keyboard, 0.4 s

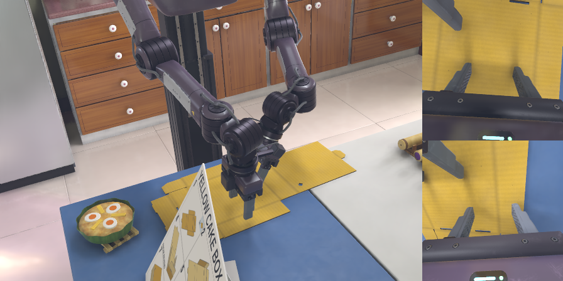R 0 737 898, -8 98 18, 42 19 -89, 63. L 20 756 1012, -45 86 -22, -44 0 90, 70. Base. Camera 1534, -5 53 85, 100 9 0

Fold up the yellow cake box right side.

R> a9 r17 s5 i2 j1 z29 L> a5 r10 w2 e1 z40
